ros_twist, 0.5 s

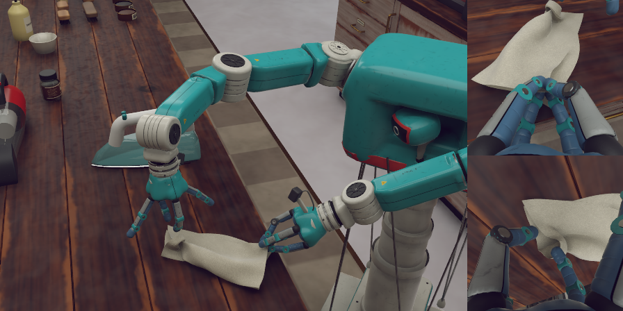R 622 -409 55, 6 11 -99, 49 86 12, 27, tips 0 -20 123, 95 0 109, 0 20 123, -93 0 111. L 564 -211 37, 44 -75 -49, -44 -66 62, 0, tips 0 5 124, 7 0 127, 0 -6 126, -6 0 125. Camera 1320 116 819, -73 -39 -57, -48 88 0

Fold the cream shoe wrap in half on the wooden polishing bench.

right_twist: {linear: {x: 0.011, y: -0.006, z: -0.018}, angular: {x: -0.08, y: 0.06, z: -0.62}}
right_gripper: {position: 0.028}
right_thumb: {thumb_x: 0.000, thumb_y: 0.000, thumb_z: 0.000}
right_index: {index_x: 0.000, index_y: 0.000, index_z: 0.000}
right_middle: {middle_x: 0.000, middle_y: 0.000, middle_z: 0.000}
right_ring: {ring_x: 0.002, ring_y: 0.000, ring_z: 0.002}
left_twist: {linear: {x: 0.000, y: 0.000, z: 0.000}, angular: {x: 0.00, y: 0.00, z: 0.00}}
left_gripper: {position: 0.000}
left_thumb: {thumb_x: 0.000, thumb_y: 0.000, thumb_z: 0.000}
left_index: {index_x: 0.000, index_y: 0.000, index_z: 0.000}
left_middle: {middle_x: 0.000, middle_y: 0.000, middle_z: 0.000}
left_ring: {ring_x: 0.000, ring_y: 0.000, ring_z: 0.000}
